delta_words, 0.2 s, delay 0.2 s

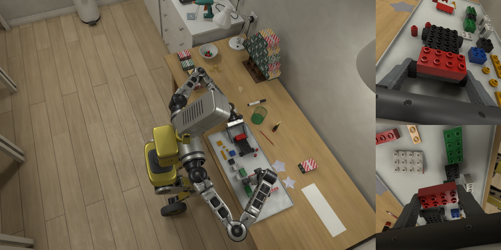R 399 1350 422, -3 96 29, -92 8 -38, 63. L 357 1432 695, 34 46 -82, -93 1 -38, 89. Base. Camera 1454, 2 88 48, 100 -2 0

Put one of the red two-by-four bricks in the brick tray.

R right 11 down 33 near 96 tipnear 2 tipleft 4 close 10 L right 0 tipaway 0 close 10
